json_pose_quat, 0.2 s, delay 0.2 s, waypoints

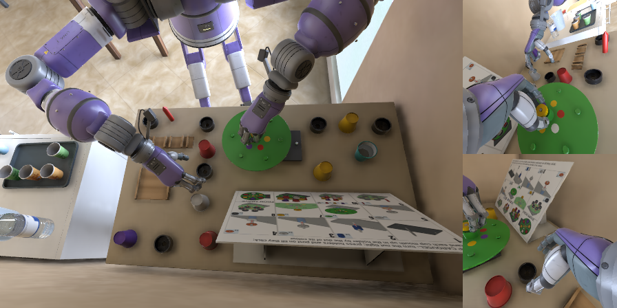R 530 -130 72, -14 39 -91, 94 35 0, 73, tips 15 3 125, 24 90 126, 7 91 126, -10 40 66. L 476 66 103, 0 0 -100, -53 85 0, 31, tips 15 -24 124, 24 -70 125, 6 -70 125, -10 -41 66. Camera 782 16 721, -39 -4 -92, 20 97 -13
{"right": {"position": [0.530, -0.130, 0.072], "rotation": [0.174, -0.559, -0.802, -0.120], "gripper": 0.073, "thumb": [0.015, 0.003, 0.125], "index": [0.024, 0.090, 0.126], "middle": [0.007, 0.091, 0.126], "ring": [-0.010, 0.040, 0.066]}, "left": {"position": [0.476, 0.066, 0.103], "rotation": [0.002, 0.278, -0.961, 0.001], "gripper": 0.031, "thumb": [0.015, -0.024, 0.124], "index": [0.024, -0.070, 0.125], "middle": [0.006, -0.070, 0.125], "ring": [-0.010, -0.041, 0.066]}}

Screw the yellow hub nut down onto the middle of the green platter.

{"right": {"position": [0.529, -0.130, 0.072], "rotation": [0.170, -0.560, -0.803, -0.117], "gripper": 0.072, "index": [0.024, 0.091, 0.126], "middle": [0.006, 0.090, 0.126], "ring": [-0.010, 0.040, 0.065]}, "left": {"position": [0.476, 0.066, 0.105], "rotation": [0.004, 0.274, -0.962, 0.001], "gripper": 0.022, "thumb": [0.015, -0.029, 0.124], "index": [0.024, -0.066, 0.125], "middle": [0.006, -0.065, 0.125], "ring": [-0.010, -0.040, 0.065]}}
